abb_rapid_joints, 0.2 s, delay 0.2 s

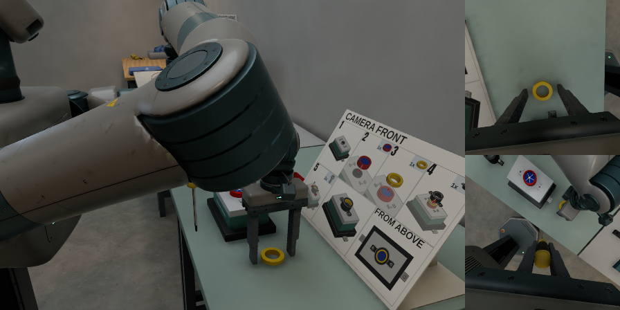R joints 113 22 -75 121 -60 98 -119, 397 -45 238, 0 0 -100, 68 -74 0, 29. L joints 94 15 -94 100 93 -86 10, 560 -16 17, 0 0 -100, -97 -26 0, 78. Torso joints 604. Base. Camera 449 -659 511, 3 93 -37, 100 -4 -1
T_ROB_R: MoveAbsJ [112.5,22.4,-74.8,121.3,-59.8,98.1,-118.7], vmax, fine, tool0;
T_ROB_R: g_MoveTo 29.0;
T_ROB_L: MoveAbsJ [94.1,14.6,-94.1,99.6,93.3,-86.4,9.6], vmax, fine, tool0;
T_ROB_L: g_MoveTo 77.9;
Set_torso [604.0];
Set_base [0.0,0.0,0.0];

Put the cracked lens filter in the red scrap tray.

T_ROB_R: MoveAbsJ [112.6,22.4,-74.7,121.3,-59.7,98.1,-118.6], vmax, fine, tool0;
T_ROB_R: g_MoveTo 19.5;
T_ROB_L: MoveAbsJ [96.4,15.1,-92.5,100.0,95.7,-88.1,9.5], vmax, fine, tool0;
Set_base [0.1,0.0,0.0];
